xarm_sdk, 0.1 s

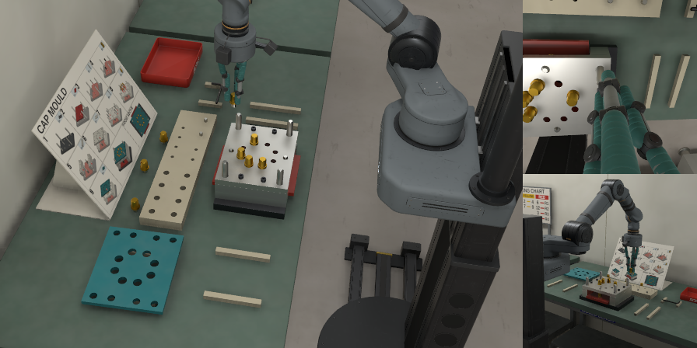R 526 -201 185, 1 -1 -100, 70 -71 1, 17. Base. Camera 275 1214 1304, 9 -71 -70, -99 -16 4
arm.set_servo_cartesian([526.4, -200.6, 185.3, 179.5, 0.1, 44.4])
arm.set_gripper_position(116)
base.move(0.0, 0.0, 0.0)

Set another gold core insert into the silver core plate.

arm.set_servo_cartesian([503.8, -152.8, 190.8, 180.2, 0.2, 56.2])
arm.set_gripper_position(0)
base.move(0.0, -0.1, 0.0)
